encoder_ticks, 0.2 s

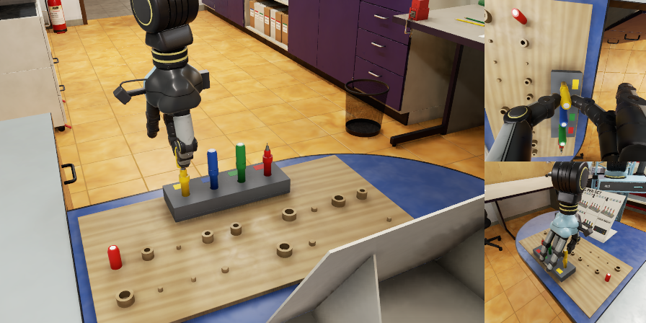R joints 17 46 -2 93 0 38 19, 759 -250 144, 4 -5 -100, 79 -61 7, 13, tips 0 -18 175, 30 103 173, 0 18 177, -30 95 177. Torso joints 531. Camera 254 378 566, 44 -75 -49, -87 -49 -3
2244,2568,2021,3102,2044,2485,2268,13,0,-18,175,30,103,173,0,18,177,-30,95,177,531

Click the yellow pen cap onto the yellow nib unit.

2244,2571,2021,3102,2044,2481,2268,0,0,-3,169,30,109,170,0,-7,166,-30,95,176,531
